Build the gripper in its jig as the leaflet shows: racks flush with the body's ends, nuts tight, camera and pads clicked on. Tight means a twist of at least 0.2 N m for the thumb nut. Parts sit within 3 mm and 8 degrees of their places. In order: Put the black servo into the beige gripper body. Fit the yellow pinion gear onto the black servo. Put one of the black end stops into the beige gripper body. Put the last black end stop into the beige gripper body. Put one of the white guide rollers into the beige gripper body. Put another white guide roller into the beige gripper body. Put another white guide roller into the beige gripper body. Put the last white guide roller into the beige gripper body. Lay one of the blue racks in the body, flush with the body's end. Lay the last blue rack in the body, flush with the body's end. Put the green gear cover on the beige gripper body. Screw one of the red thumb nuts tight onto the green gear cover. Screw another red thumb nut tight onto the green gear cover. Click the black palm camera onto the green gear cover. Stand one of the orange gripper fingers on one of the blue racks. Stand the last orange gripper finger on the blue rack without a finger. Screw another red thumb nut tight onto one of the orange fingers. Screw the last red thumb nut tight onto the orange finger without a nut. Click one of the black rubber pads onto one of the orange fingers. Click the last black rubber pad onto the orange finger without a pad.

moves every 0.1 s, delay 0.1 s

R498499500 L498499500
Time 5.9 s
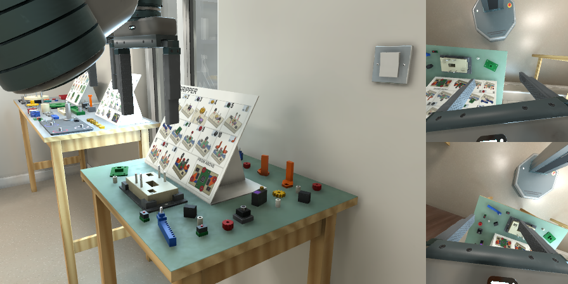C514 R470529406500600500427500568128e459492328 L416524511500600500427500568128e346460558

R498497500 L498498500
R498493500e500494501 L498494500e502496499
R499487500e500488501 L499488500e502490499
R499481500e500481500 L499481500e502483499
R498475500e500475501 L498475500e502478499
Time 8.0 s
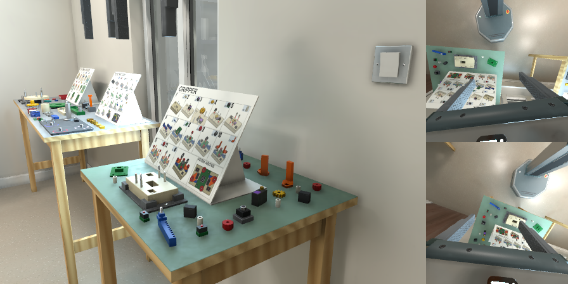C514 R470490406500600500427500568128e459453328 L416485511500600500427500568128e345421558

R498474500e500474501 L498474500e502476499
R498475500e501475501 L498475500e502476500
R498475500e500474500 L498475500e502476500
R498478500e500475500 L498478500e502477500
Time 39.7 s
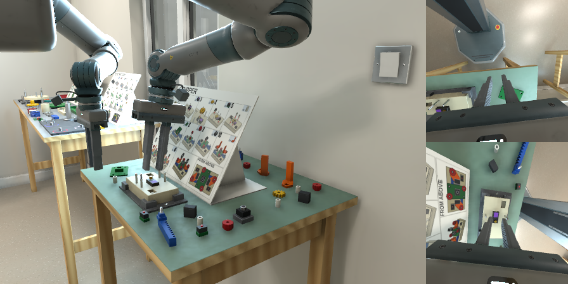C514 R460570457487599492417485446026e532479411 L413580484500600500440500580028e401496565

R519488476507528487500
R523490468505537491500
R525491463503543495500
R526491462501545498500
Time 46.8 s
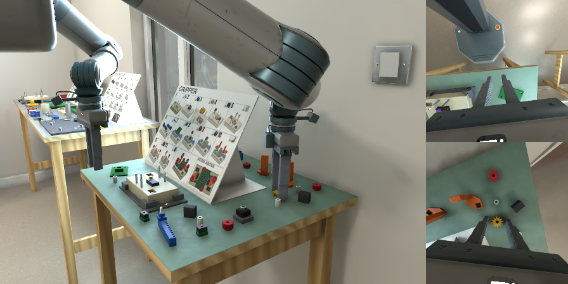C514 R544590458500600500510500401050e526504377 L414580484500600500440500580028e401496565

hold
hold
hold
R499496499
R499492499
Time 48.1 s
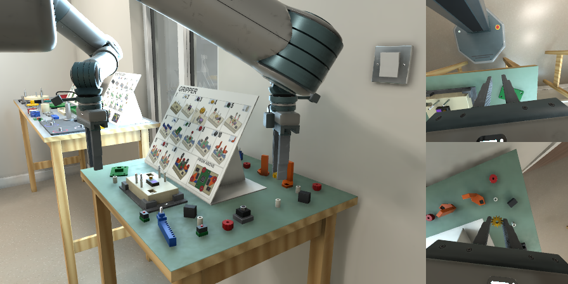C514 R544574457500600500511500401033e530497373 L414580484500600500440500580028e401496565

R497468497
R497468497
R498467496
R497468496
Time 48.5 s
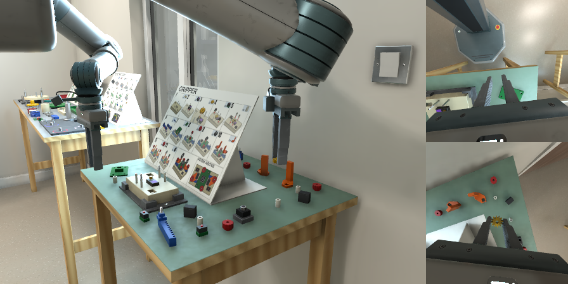C514 R543564456500600500511500401033e532493372 L414580484500600500440500580028e401496565

R497467497
R496468496
R494471491500498500500
R490475484500497500500e505485486
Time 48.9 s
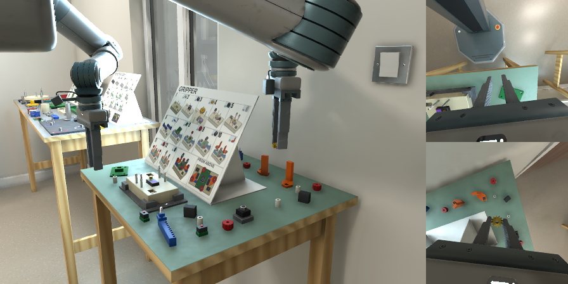C514 R542554455500600500512500401033e534489370 L414580484500600500440500580028e401496565

R481484472500495500500e501490474
R472492461500493500500e497495464
R463501453499491501500e493499456
R458506449499490501500e491500454
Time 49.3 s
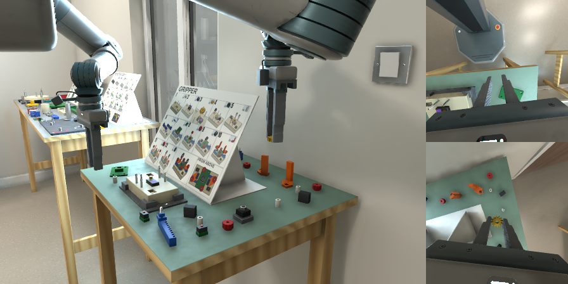C514 R534550444501600500519500402033e534486359 L414580484500600500440500580028e401496565

R453510451499489501500e489501456
R450512454500488501500
R445513460500487501500
R441513466500486501500
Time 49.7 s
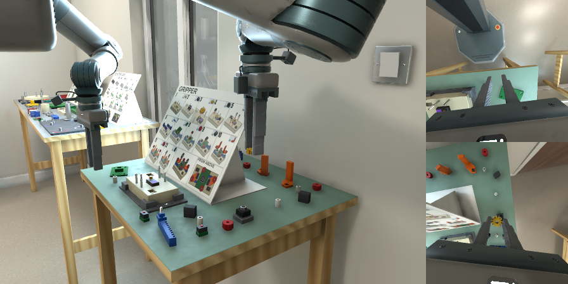C514 R519554428500600500532500405033e529487344 L414580484500600500440500580028e401496565

R438513477499485501500
R436513487499484501500
R435513501499483500500
R435513512500484500500e496531537
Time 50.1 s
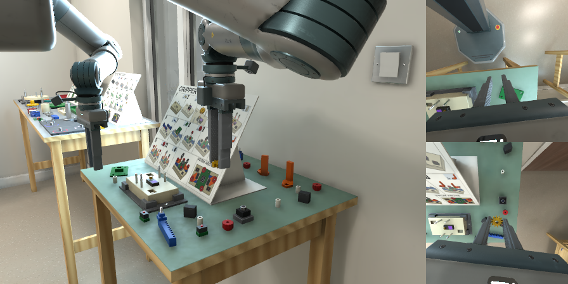C514 R498558423500600500548500412033e526493343 L414580484500600500440500580028e401496566

R438513525500485500500
R442512534500486500500
R447512541500486501500
R450512546500487501500e489530573
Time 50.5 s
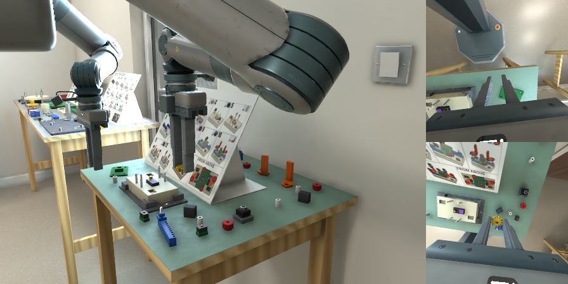C514 R479563433500600500562500422033e524505362 L414580484500600500440500580028e401496566

R454513550500489500500e493517577
R458514551500490500500e491511577
R464514549501491500500e488509568
R469514545501492500500
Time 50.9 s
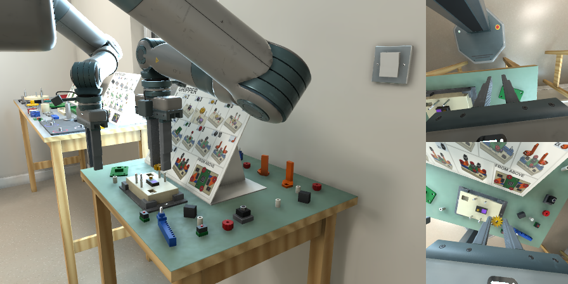C514 R465568449500600499572499430033e521511388 L414580484500600500440500580028e401496565

R477514534501494500500
R485513523501496500500
R492512512
R496511505
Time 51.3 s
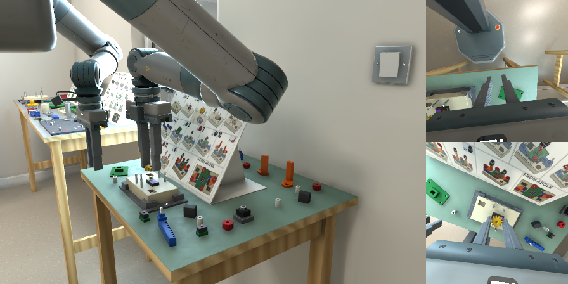C514 R459573459500600499576499434033e516514398 L413580484500600500440500580028e401496565

R498508501
R499505500
hold
hold
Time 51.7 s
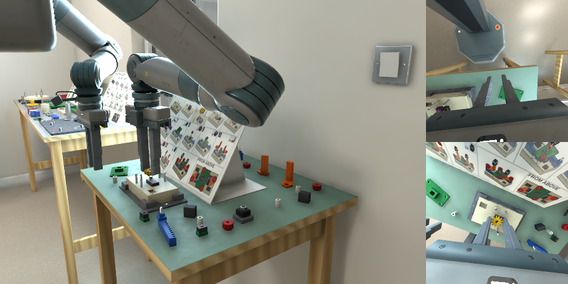C514 R458575460500600500576500435033e515515398 L413580484500600500440500580028e401496565

hold
hold
hold
R500500498
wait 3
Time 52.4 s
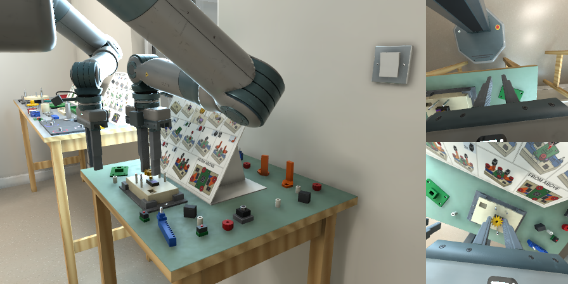C514 R458575459500600500576500435033e516515398 L413580484500600500440500580028e401496566

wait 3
R499500499
R499502499500502500500
R498504499
R499505499
R499505499
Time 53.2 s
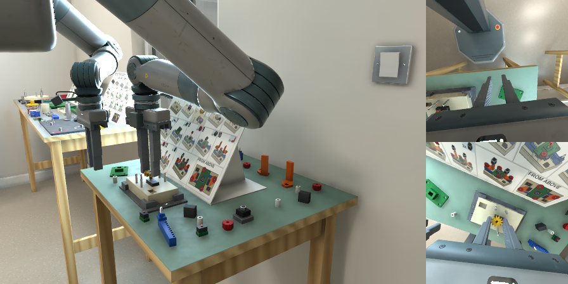C514 R458576459500600500574500433033e515516397 L413580484500600500440500580028e401496566

R500505499
R500505499
R500506499
R499505499
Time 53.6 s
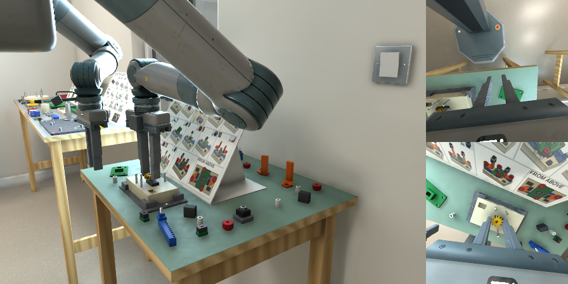C514 R458578459500600500574500433033e515517397 L413580484500600500440500580028e401496566

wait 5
R500499499
hold
hold
hold
R499499499500500500510
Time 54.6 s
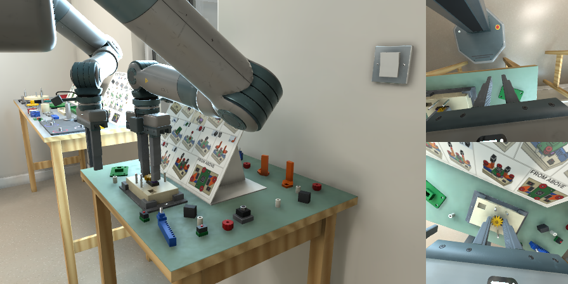C514 R458579459500600500574500433033e514517396 L413580484500600500440500580028e401496566

R499499499500500500507
hold
hold
hold
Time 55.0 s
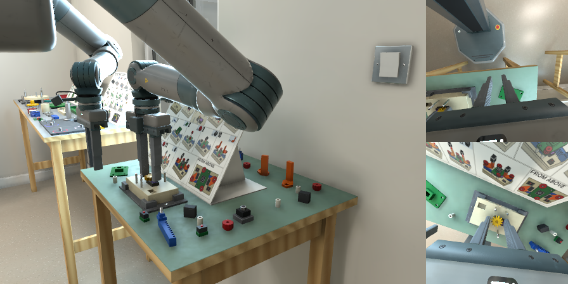C514 R458579459500600500574500433040e514517397 L413580484500600500440500580028e401496566

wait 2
R500497499
R500493498
R501486497500499500500
R505480492500495500496
R511475483500488500500
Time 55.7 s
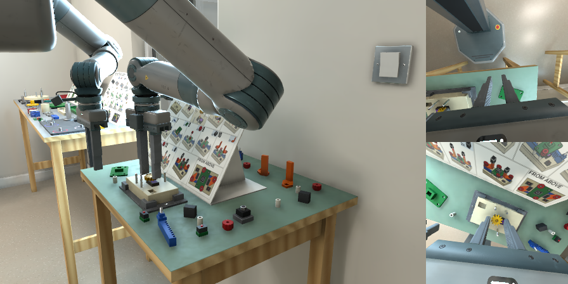C514 R459575459500600500575500434036e516515397 L413580484500600500440500580028e401496566

R519474471500480500500
R527479459500472500500
R534487450500467500500
R538498445500463500500e530459437
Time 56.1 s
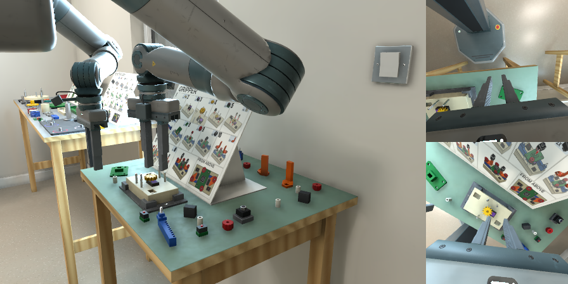C514 R467568447500600500591500458036e525506386 L413580484500600500440500580028e401496566

R539506443500461500500
R539511442499460500500
R539514442499460500500
R539516443499460500500
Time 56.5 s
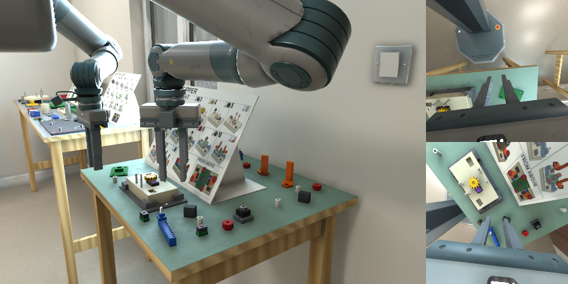C514 R480571429500600500600500502036e531493362 L414580484500600500440500580028e401496566

R537518445500462500500e500462434
R534519450500465500500
R528519459500471500500
R519516471500480500500
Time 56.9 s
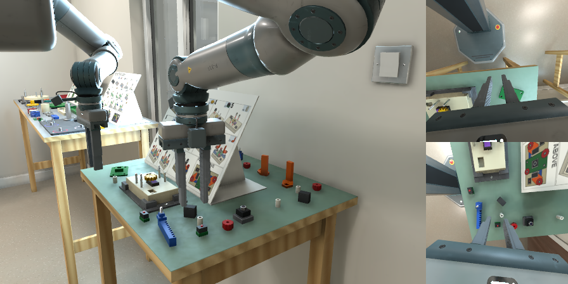C514 R492578412500600500591500542036e531482342 L414580484500600500440500580028e401496566

R511513483500488500500
R504509492
R501505497
hold
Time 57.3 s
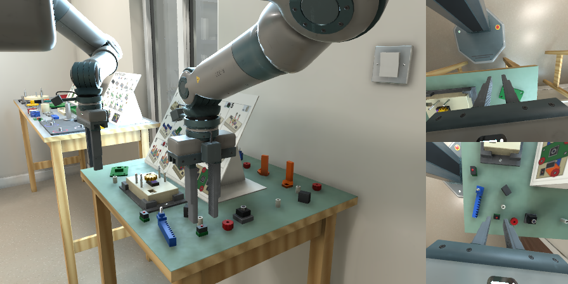C514 R495582407500600500586500551036e529480337 L414580484500600500440500580028e401496566

R499500500
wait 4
R499499501
hold
R499499501
hold
hold
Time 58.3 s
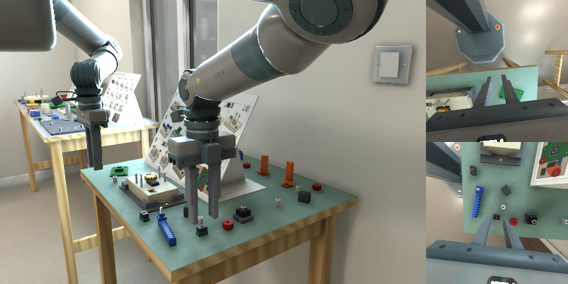C514 R495582408500600500586500551036e529481338 L414580484500600500440500580028e401496565

R498501501
R497503501
R496506502
R496509502499499500500
R497512502
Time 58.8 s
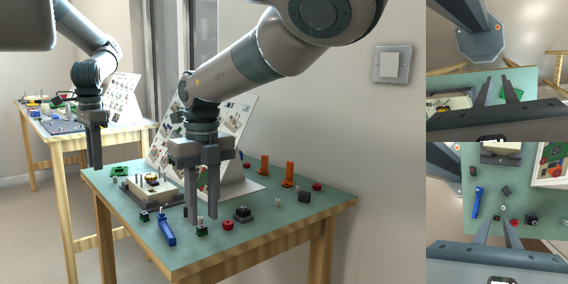C514 R494583408500600500586500551036e529482339 L414580484500600500440500580028e401496565

R497513501
R498511500500500500500
R499507500
R499503500
